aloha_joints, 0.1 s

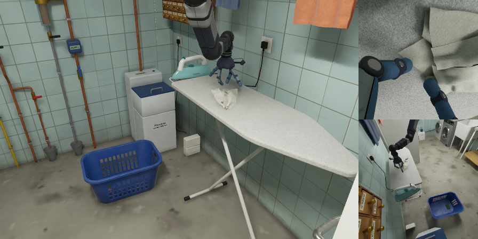R joints -28 35 64 0 -99 -153, 434 230 932, 0 0 -100, -100 -1 0, 26, tips 0 -21 147, 115 0 129, 0 21 146, -114 0 129. Torso joints 667. Base. Camera -662 -754 1466, 54 70 -47, 79 -62 -2
[-0.488, 0.612, 1.114, 0.005, -1.726, -2.671, 0.17, 0.000, -0.021, 0.147, 0.115, 0.000, 0.129, 0.000, 0.021, 0.146, -0.114, 0.000, 0.129, 0.667, 0.000, 0.000, 0.000]

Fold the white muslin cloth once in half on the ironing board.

[-0.491, 0.611, 1.049, 0.011, -1.659, -2.674, 0.17, 0.000, -0.021, 0.147, 0.115, 0.000, 0.129, 0.000, 0.021, 0.146, -0.114, 0.000, 0.129, 0.667, 0.000, 0.000, 0.000]
